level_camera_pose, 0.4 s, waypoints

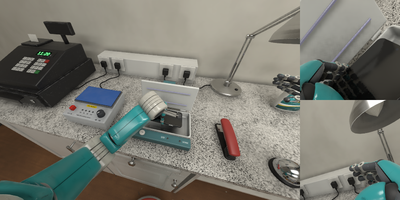R 304 155 196, -88 15 44, 43 -13 89, 63, tips 10 -8 81, 14 69 82, 3 70 83, -8 70 80, -19 69 68. L 55 358 273, 14 99 -2, -24 1 -97, 63, tips 10 8 81, 14 -71 81, 2 -72 81, -8 -71 80, -18 -66 69. Camera 423, 0 70 71, 100 0 0
R576539299412515544543487589063t500500500i500500500m500500500r500500500l500500500 L514590318514599498476501403063t500500500i500500500m500500500r500500500l500500500

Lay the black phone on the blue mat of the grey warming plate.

L501583322514599498477502403055t500484502i499513503m500503501r500504501
